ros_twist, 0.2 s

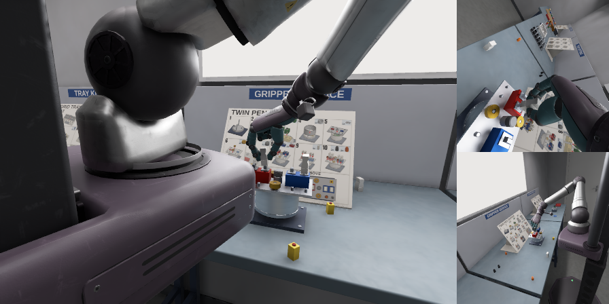R 425 44 162, 32 17 -93, -31 95 7, 10, tips 13 35 124, 24 60 125, 6 61 125, -10 43 56, -22 42 51. Base. Camera -107 -240 311, 78 58 -23, 60 -80 1

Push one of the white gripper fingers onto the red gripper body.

twist: {linear: {x: 0.004, y: -0.002, z: 0.030}, angular: {x: 0.00, y: 0.00, z: 0.00}}
gripper: {position: 0.000}
thumb: {thumb_x: 0.009, thumb_y: 0.000, thumb_z: 0.001}
index: {index_x: 0.000, index_y: 0.000, index_z: 0.000}
middle: {middle_x: 0.000, middle_y: 0.000, middle_z: 0.000}
ring: {ring_x: 0.000, ring_y: 0.000, ring_z: 0.000}
little: {little_x: 0.000, little_y: 0.000, little_z: 0.000}
cmd_vel: {linear: {x: 0.000, y: 0.000}, angular: {z: 0.00}}
